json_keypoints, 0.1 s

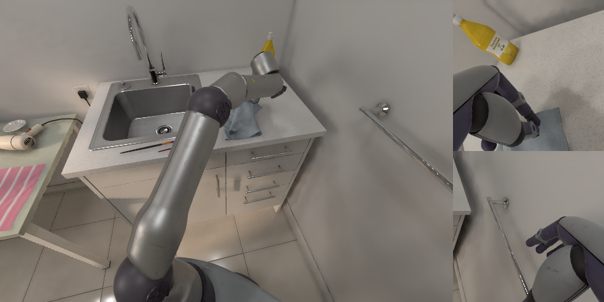R 395 -242 1225, 0 0 -100, 98 -20 0, 106, tips 16 -12 136, 28 115 137, 6 116 138, -18 116 134. L 750 248 959, 2 23 -97, -99 -13 -5, 0, tips 16 -46 137, 23 -55 138, 6 -38 96, -11 -29 78. Head 27 49. Camera 40 35 1442, 59 30 -75, 45 -89 0
{"right": {"points": [395.4, -242.5, 1345.0, 333.9, -229.8, 1225.0, 456.9, -255.1, 1225.0], "thumb": [16.4, -12.1, 135.7], "index": [28.4, 114.7, 137.3], "middle": [5.5, 115.6, 137.8], "ring": [-17.6, 115.8, 133.9]}, "left": {"points": [747.1, 220.1, 1076.1, 739.9, 246.6, 958.9, 759.7, 249.2, 960.0], "thumb": [15.8, -45.6, 137.2], "index": [22.7, -54.8, 137.9], "middle": [5.5, -38.1, 96.4], "ring": [-10.9, -28.9, 78.1]}, "head": [0.469, 0.848]}

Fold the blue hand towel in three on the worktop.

{"left": {"points": [747.1, 220.1, 1076.2, 739.7, 246.7, 958.9, 759.9, 249.3, 960.0], "thumb": [19.9, -76.5, 122.2], "index": [19.7, -26.1, 121.9], "middle": [5.5, -36.1, 91.4], "ring": [-10.9, -29.0, 76.7]}, "head": [0.467, 0.849]}
